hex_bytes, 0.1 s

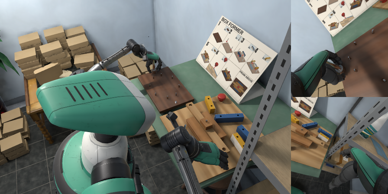R 137 737 409, 0 100 0, 98 0 20, 96, tips 15 -12 123, 21 106 124, 4 106 125, -13 107 122, -28 104 102. L -20 899 1112, -1 100 0, -90 -1 -44, 32, tips 15 -23 124, 24 -70 125, 6 -70 125, -10 -40 66, -21 -39 60. Base. Camera 1743, -6 71 70, 100 8 0

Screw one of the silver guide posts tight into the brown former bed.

80080080080080080000080080080080080080080080080080080080080080080080B8077FD8057FF574AA8800800800800800800800800800800800800800800800800800800
